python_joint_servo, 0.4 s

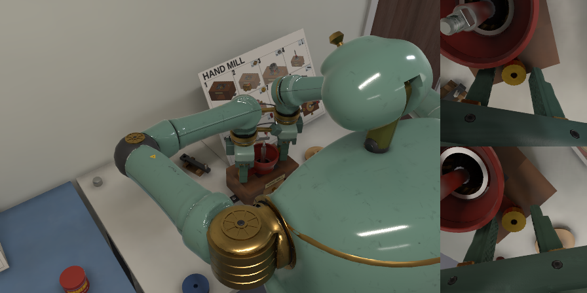R joints 83 30 -83 105 113 -113 47, 459 -103 898, 1 0 -100, 90 -43 1, 40. L joints 93 19 -96 102 114 -101 -1, 440 36 897, 0 0 -100, -90 44 0, 40. Torso joints 296. Base. Camera -238 424 1731, 66 -31 -69, -45 -89 -2
right.servo_j([1.445, 0.524, -1.443, 1.838, 1.970, -1.971, 0.814])
right.gripper.move(0.040)
left.servo_j([1.622, 0.330, -1.669, 1.776, 1.995, -1.768, -0.016])
left.gripper.move(0.040)
torso.move(0.296)
base.move(0.000, 0.000, 0.000)

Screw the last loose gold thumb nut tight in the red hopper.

right.servo_j([1.359, 0.510, -1.329, 1.838, 1.986, -2.099, -0.037])
right.gripper.move(0.031)
left.servo_j([1.723, 0.315, -1.778, 1.779, 2.016, -1.644, 0.843])
left.gripper.move(0.031)
torso.move(0.295)
